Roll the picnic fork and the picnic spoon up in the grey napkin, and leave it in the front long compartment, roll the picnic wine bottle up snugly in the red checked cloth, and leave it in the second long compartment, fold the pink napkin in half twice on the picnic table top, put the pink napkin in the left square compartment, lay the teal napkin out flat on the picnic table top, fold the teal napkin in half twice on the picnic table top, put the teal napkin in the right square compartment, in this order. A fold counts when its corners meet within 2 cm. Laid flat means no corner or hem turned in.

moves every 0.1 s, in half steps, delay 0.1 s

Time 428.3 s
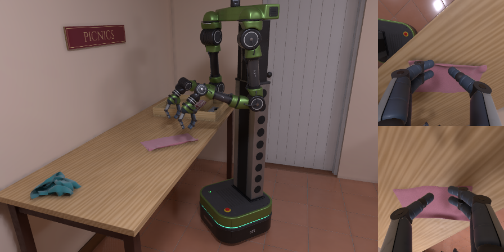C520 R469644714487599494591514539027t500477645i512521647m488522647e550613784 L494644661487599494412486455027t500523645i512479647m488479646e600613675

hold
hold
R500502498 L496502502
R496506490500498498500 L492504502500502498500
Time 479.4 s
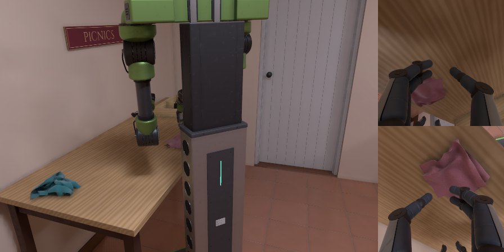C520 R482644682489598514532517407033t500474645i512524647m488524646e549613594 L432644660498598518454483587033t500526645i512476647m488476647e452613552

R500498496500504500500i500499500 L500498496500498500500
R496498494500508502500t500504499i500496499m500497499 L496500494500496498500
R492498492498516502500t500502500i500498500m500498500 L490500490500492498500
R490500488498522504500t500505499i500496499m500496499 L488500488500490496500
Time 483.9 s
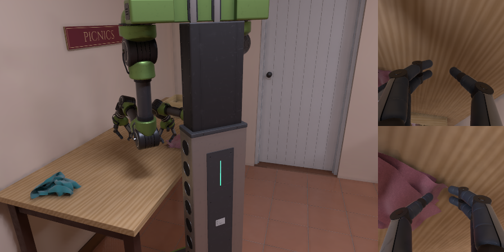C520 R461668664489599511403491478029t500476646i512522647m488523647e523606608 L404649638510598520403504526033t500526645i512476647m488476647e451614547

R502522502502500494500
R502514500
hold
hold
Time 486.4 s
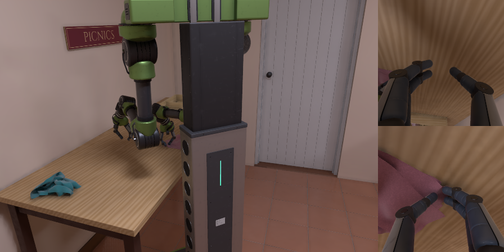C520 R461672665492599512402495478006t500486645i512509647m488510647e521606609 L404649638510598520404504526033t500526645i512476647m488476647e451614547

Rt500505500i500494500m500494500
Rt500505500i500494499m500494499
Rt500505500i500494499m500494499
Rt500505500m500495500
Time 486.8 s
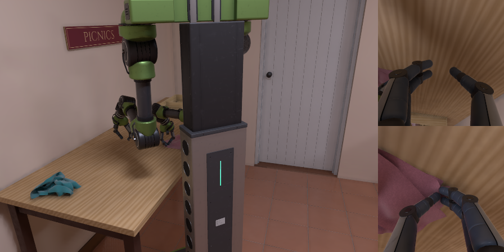C520 R461672665492599512402495478000t500492646i512504647m488504646e521606609 L404649638510598520404504526033t500526645i512476647m488476647e451614547

Rt500505500m500496500
Rt500506500
Rt500504499i500497499
Rt500507496i500493497m500494497
Rt500510495i500490496m500491496
hold
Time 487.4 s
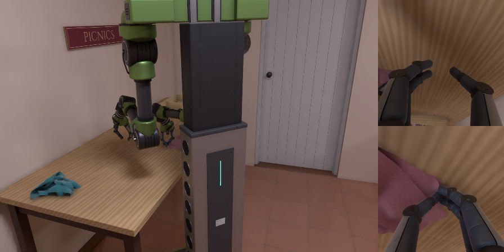C520 R461672665492599512402495478000t500495646i512502647m488502647e521606609 L404649638510598520404504526033t500526645i512476647m488476647e451614547

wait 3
R502498500502498500500 L506500498t500499500i500502500m500502500
R504496500502496500500t500513493i500489495m500490495 L508500498t500498499m500503499
R504490500502492502500t500516492i500487494m500488494 L514498496t500493498i500505498m500506498
R504484500500488502500m500487494 L518496494t500498500i500502500m500502500
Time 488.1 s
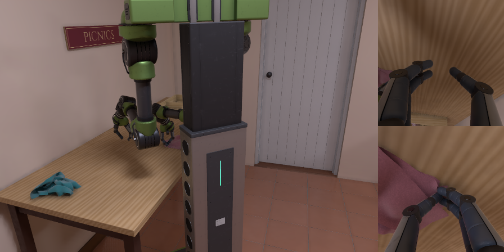C520 R462672665492599512403495477000t500495645i512501647m488501647e522606608 L404649638510598520404504526030t500524645i512477647m488478646e452614546

R506478502500482504500t500511495i500491496m500491496 L526496492t500495499i500504499m500504499
R510474504502480504500t500512494i500490495m500490495 L530498492500502500500t500502501i500498501m500498501
R514472506502478504500t500514493i500489494m500489494 L534498490t500502501
R516470506502478504500t500515492i500488494m500488494 L536500490m500497501
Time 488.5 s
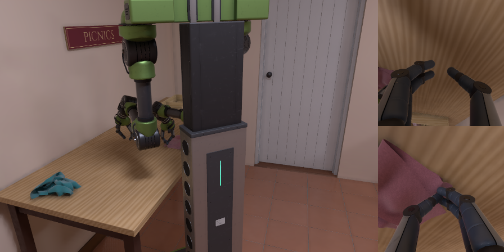C520 R462669665489599512406493468000t500496645i512501647m488501647e525608607 L408649637510598520404504526024t500521645i512479646m488480646e453614544

R516468508502474504500 L540500492
R520468508504470504500t500499500i500503500m500504500 L542500496
R526466512504464504500 L546502501498498498500
R530462516504458504500i500503500 L552504509
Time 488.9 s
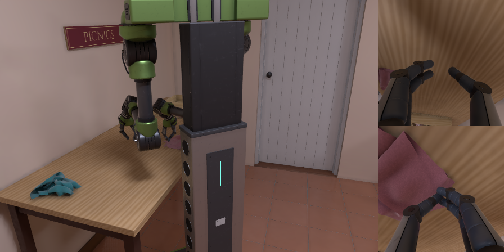C520 R465664667485598511412492453000t500495645i512502647m488502647e531609604 L415649636510598520404504527028t500523645i512478647m488478647e454614541

R536460520506454504500t500502499i500500499m500500499 L558504519498498498500
R542460524506452504500t500506498i500496498m500496498 L562506527498498498500
R544462523506452504500t500507496i500494497m500494497 L564506533496498498500
R546464525506452504500t500507496 L566508535496498498500
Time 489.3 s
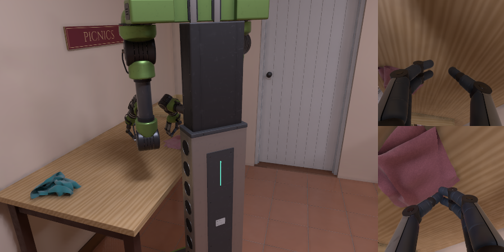C520 R471657670480598509427491432000t500496645i512503646m488504646e538612601 L424650639511598518403506525028t500523645i512478647m488478647e453614543

R546470523508454504500t500505497i500495498m500495498 L566510535496498498500
R544476521508456506500t500509496i500493497m500492497 L568512531498496498500
R540480520508458506500t500510495i500492496m500492496 L568514529498496498500
R540484520508458506500t500509496m500493497 L570514529498496498500
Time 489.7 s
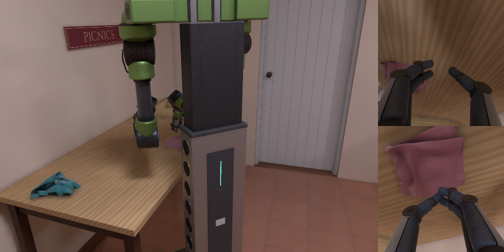C520 R478653674476597506448492415000t500497644i512503646m488503646e545613597 L435652645511598517403507523028t500523645i512478647m488478647e453614548

R538486520508460504500t500507497i500494497m500494497 L572520529496498498500
R538486520510460506500 L574522531496498498500
R538488518510460506500 L574524531496496500500
R538490518510460506500 L574522533
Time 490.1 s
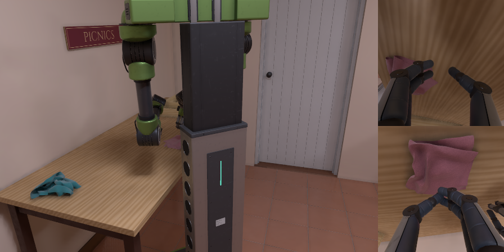C520 R484650678472596504470495405000t500497644i512502646m488502646e550613593 L447656650511598515403508521028t500523645i512478647m488478647e454613554

R536494516508464504500t500507497m500495498 L570522531498496500500
R532496514506470504500i500495498 L564520527
R524496510504476504500 L550514521498498498500
R518498506504482502500t500506497m500495498 L536510514
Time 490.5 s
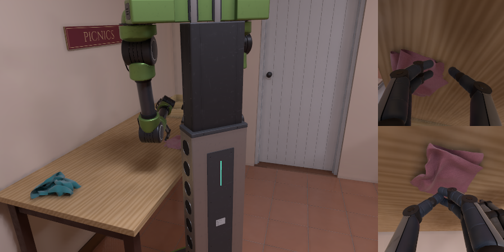C520 R490649680469595502490499401000t500497645i512503646m488503646e552614591 L459659656511599514402508519028t500523645i512478647m488478647e456612561

R510498502t500505498i500496498m500496498 L522506508
hold
L504500500
hold
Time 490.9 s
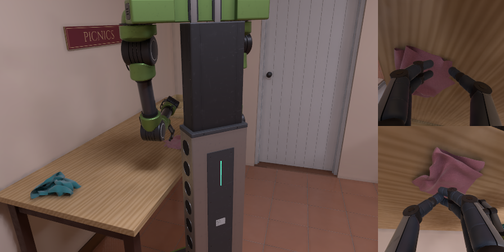C520 R492649681468595501496500400000t500497645i512503646m488503646e553614590 L462661657511599513402509519028t500523645i512478647m488478647e457612562

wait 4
R498498496
hold
hold
R500500498
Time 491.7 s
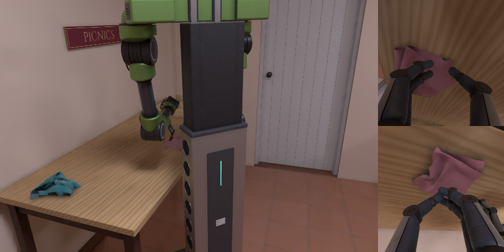C520 R491649681468595501496500400000t500497645i512503646m488503646e553614590 L462661657511599513402509519028t500523645i512478647m488478647e457612562

hold
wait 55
R498498496500502500500t500503498i500497498m500497498 L488494492
R494498494498506498500t500496500i500504500m500504500 L476490488
R490500492498512498500t500486501i500513501m500513501 L462486480502500500500
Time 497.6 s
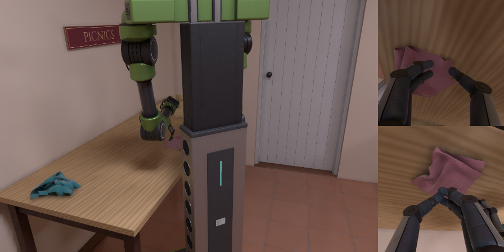C520 R491649681468595501495500400000t500497645i512503646m488503646e552614590 L462660657511599513402509519028t500523645i512478647m488478647e456612562

R484502490498516496500t500483501i500514500m500514500 L448482475
R478504486498522494500i500514501m500514501 L434478467502502500500
R474504484496528494500i500508500m500508500 L422474461504502502500
R470504482496530494500 L418474459
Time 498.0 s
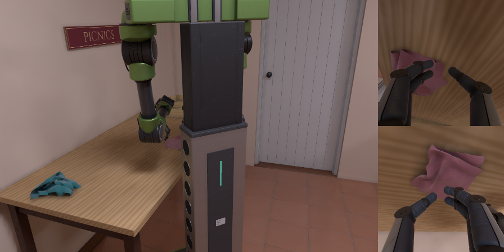C520 R488650679471596503485498401020t500481645i512517647m488517646e551614592 L453657653512598514402509520028t500523645i512478647m488478647e454613556

R470506480494532492500 L418476459504502502500
R468508480494532492500 L424478463
R466510480494532492500 L428482465504502500500
R464512480496534492500 L436484471
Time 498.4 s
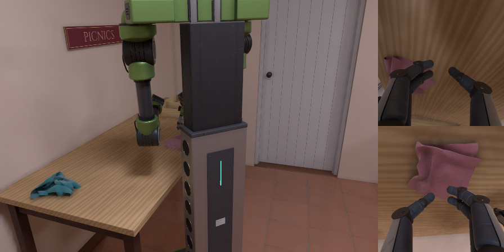C520 R483651677475597505467496406024t500479646i512520647m488520646e548613595 L439653647511598516403508521028t500523645i512478647m488478647e453613549

R462514478496536494500 L440488473504502502500
R460518474496540494500 L444490475
R458522470496544494500 L446494475502504502500
R456528469496546494500 L446494475502504502500
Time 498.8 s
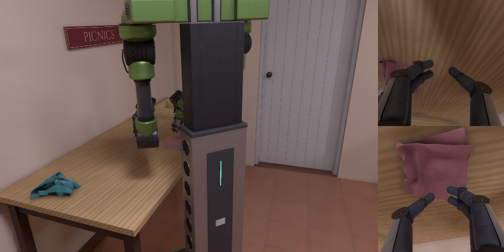C520 R477654673480598507448495415024t500479646i512520647m488520646e542612598 L429652643511598517403507522028t500523645i512478647m488478647e453614545

R454530469496546496500 L448496475504504504500
R454532469496546496500 L454496477
R454532471496546496500 L460496478
R460530472498546494500 L466496482502502502500
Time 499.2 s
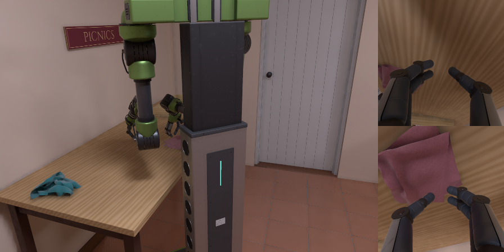C520 R469660668485598510427495432024t500479646i512520647m488520646e534611602 L420651639511598519403506524028t500523645i512478647m488478647e453614542

R466530478498546494500 L472496484502504502500
R476528482496540494500 L478498488502504502500
R484528488494534492500 L484498490
R490526492494526492500 L488498492
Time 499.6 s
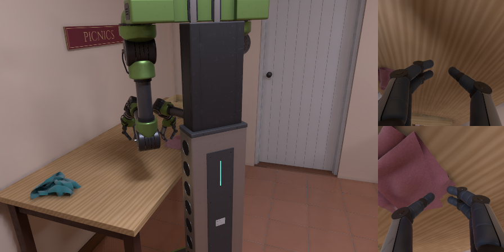C520 R463665665491599511412497452024t500479646i512520647m488520646e526608605 L415651637510598520404505526028t500523645i512478647m488478647e454614541

R492524496494522490500 L490498494
R494522496494520490500 L492498494
R494520498494518490500 L494498496
R496518498494516490500 L496498496
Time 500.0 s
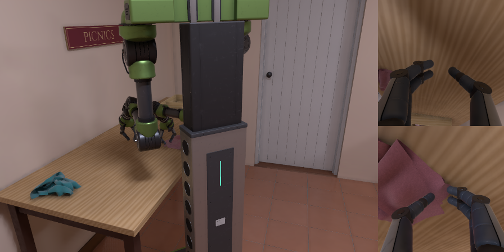C520 R462669664498600509407501465024t500479646i512520647m488520646e520605609 L413651636510598520404505526028t500523645i512478647m488478647e454614541

R498514498494514492500
R500510496496510494500
R500506498498508496500
L502498498
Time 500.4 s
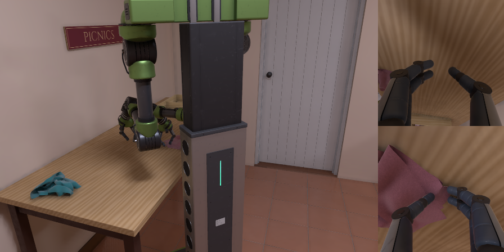C520 R461672664503600506404505472024t500479646i512520647m488520646e516603611 L413651636510598520404505526028t500523645i512478647m488478647e454614541

hold
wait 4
R504498500
hold
hold
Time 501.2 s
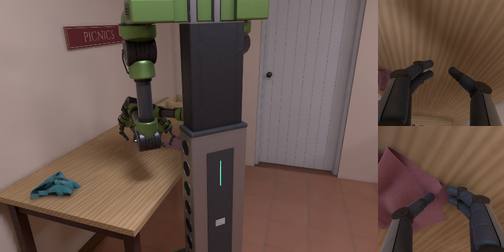C520 R461672664504600505404505473024t500479646i512520647m488520646e515602612 L413650635510598520404505526028t500523645i512478647m488478647e454614541

hold
R502500498
R502502498
R502504498
R502506500
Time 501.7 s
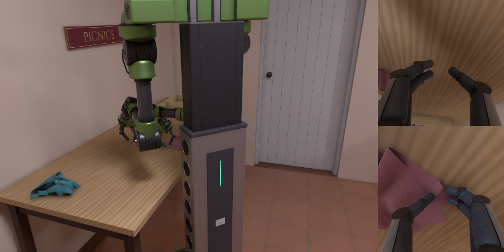C520 R462672664504600505404505473024t500479646i512520646m488520646e515602612 L413650635510598520404505526028t500523645i512478647m488478647e454614541

R502506500
hold
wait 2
Rt500505500i500497501m500496500
hold
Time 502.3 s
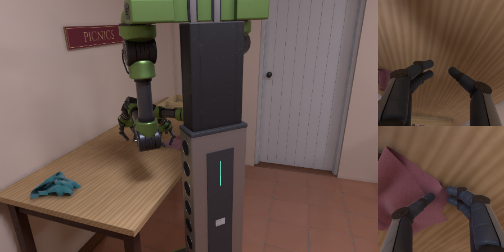C520 R461673664503600505404505473023t500479646i512519646m488519646e515602612 L413650635510598520404505526028t500523645i512478647m488478647e454614541

Rt500505500
Rt500505500i500497501m500496500
Rt500505500i500497501m500496500
R504506498t500505500i500497501m500496500
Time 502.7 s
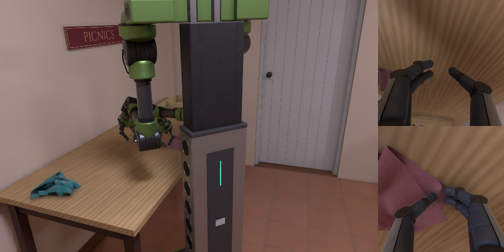C520 R461673664503600505404505473012t500485646i512514646m488515646e515602612 L413650635510598520404505526028t500523645i512478647m488478647e454614541

Rt500505500i500497501m500496500
R504504498t500506500i500497501m500495500
Rt500506500i500497501
Rt500506500i500496501m500495500
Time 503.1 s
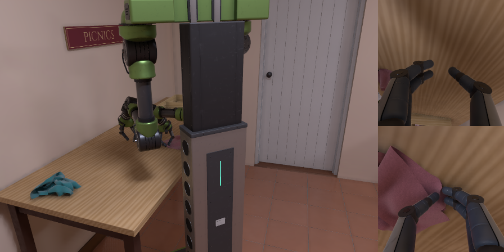C520 R461673664504600505404505473004t500490646i512510646m488511647e515602612 L413650635510598520404505526028t500523645i512478647m488478647e454614541

Rt500506499i500496500m500495500
Rt500501499i500495500m500495500
Ri500495500m500494499
Ri500495500m500493499
Ri500495500m500493499
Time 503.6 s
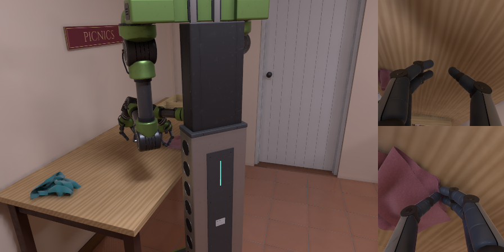C520 R461673664504600505404505473000t500490646i512505647m488506647e515602612 L412650635510598520404505526028t500523645i512478647m488478647e454614541

Ri500499500m500493499
Rt500506498i500497499m500496498 L502498500
Rt500510496i500495497m500495497
Rt500511496i500493497m500494497
R502498500m500495497
R504496498500498502500t500514493i500489495m500492496
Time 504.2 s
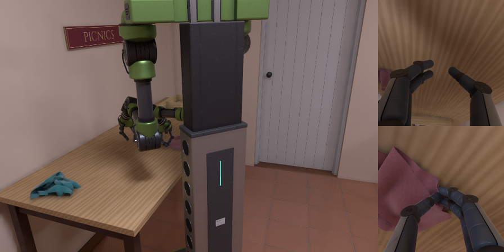C520 R461673664504600505404505473000t500493646i512505647m488502646e515602612 L413650635510598520404505526028t500523645i512478647m488478647e454614541

R506494498500492504500t500515492i500487494m500491495
R510488498502488508500
R514480500504482510500
R514474502506480512500
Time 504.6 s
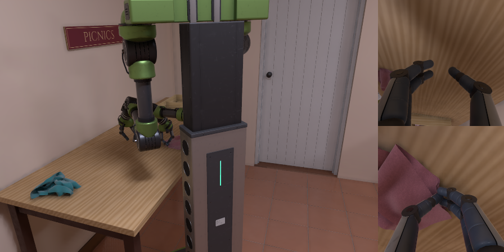C520 R462671664500600506405502467000t500496644i512501646m488501645e519604610 L412650636510598520404505526028t500523645i512478647m488478647e454614541

R514470504506476512500
R514472506504476510500t500512494
R514472508504474510500
R516472510504476510500
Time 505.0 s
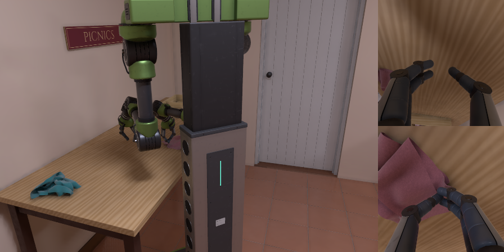C520 R464666665493599508411497455000t500496644i512501646m488501645e526608606 L413650635510598520404505526028t500523645i512478647m488478647e454614541

R516470512506476510500
R516474510504478508500
R514478510504480508500i500491495 L502498498
R510486506
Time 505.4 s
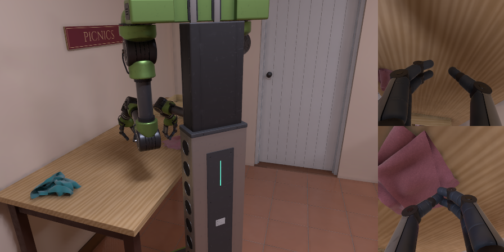C520 R466662667486599509418494443000t500496644i512501646m488501645e531610604 L413650635510598520404505526028t500523645i512478647m488478647e454614541

hold
hold
hold
hold
L502500498
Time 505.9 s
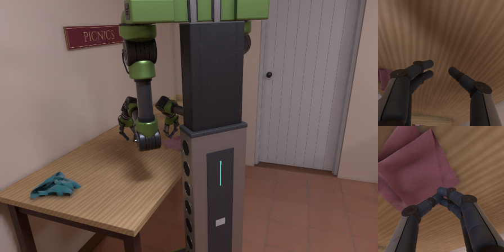C520 R467661668485598509419493441000t500496644i512501645m488501645e532610603 L413650635510598520404505526028t500523645i512478647m488478647e454614541

R502500498e500490500 Le500490498
Re500482500 Le502482496
Re500470500 Le502470494
R502502500e500464500 Le502464494
Re500456500 Le502456494
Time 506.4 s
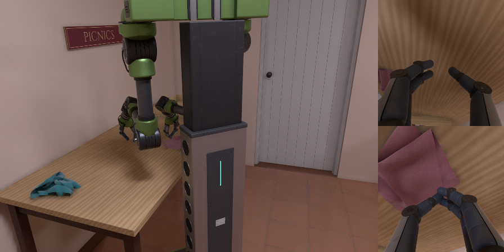C520 R467661668485598509419493441000t500496644i512501645m488501645e532606603 L413650635510598520404505526028t500523645i512478647m488478647e454610540

Re498452502 Le502452494
Re498448502 Le502448494
R502498498e496448502 Le502448496
Re496450502 Le502450496
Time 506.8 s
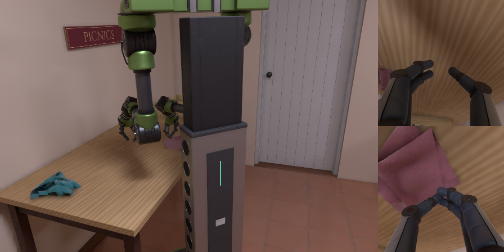C520 R467662668485598509419493441000t500496644i512501645m488501645e532598603 L413650635510598520404505526028t500523645i512478647m488478647e454601539

Re496454502 Le500456498
R502498498e496460504 Le500462500
Re496470502
hold
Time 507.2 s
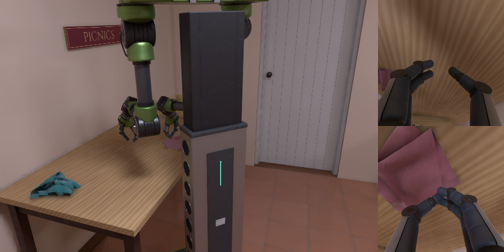C520 R467661668485598509419493441000t500496644i512501645m488501645e531591604 L413651635510598520404505526028t500523645i512478647m488478647e454595539

hold
hold
hold
R500498496500504500500t500510495i500493496m500493496
R500498494500512500500t500499498i500503499m500503499
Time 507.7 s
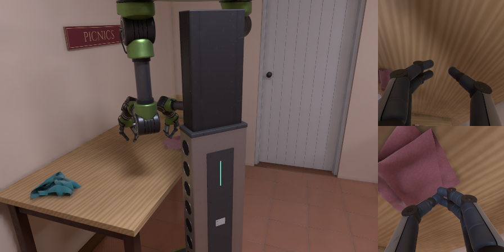C520 R467661668485598510419493442000t500496644i512501645m488501645e531590604 L413651635510598520404505526028t500523645i512478647m488478647e455594539

R496498492498522500500t500485501i500517501m500517501
R494500488498530500500t500479502m500517501
R494500486496536500500t500480503i500520502m500521502
R494502484496540500500t500488501i500513501
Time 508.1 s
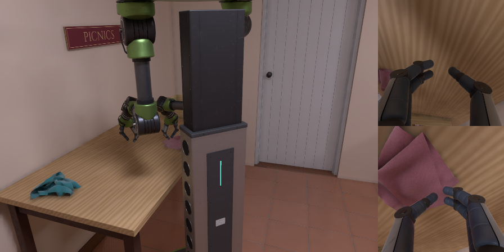C520 R466662666486598511411493454022t500478645i512517646m488517646e529589605 L413651635510598520404505526028t500523645i512478647m488478647e455594539

R496504484496542500500
R496504484496542500500
R496506486496542500500m500501500
R498508488494542500500
